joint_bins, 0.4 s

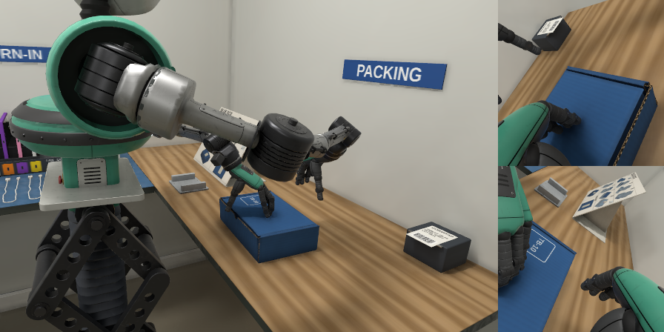R joints 67 26 -70 65 100 -65 -60, 546 -46 158, 1 4 -100, 5 100 4, 96, tips 16 -12 123, 21 105 125, 4 107 125, -13 106 122, -28 105 102. L joints 44 37 -75 118 25 -69 49, 374 2 94, -4 2 -100, -86 51 5, 96, tips 14 11 123, 21 -104 125, 4 -109 124, -12 -107 121, -28 -103 103. Torso joints 372. Base. Camera -38 -843 524, 41 86 -30, 90 -42 4

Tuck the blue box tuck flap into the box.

132 144 124 143 136 126 130 255 128 128 128 128 128 128 128 128 128 128 128 128 128 128 128 128 128 128 128 129 128 128 255 128 128 128 128 128 128 128 130 129 128 128 128 128 128 128 127 128 128 128
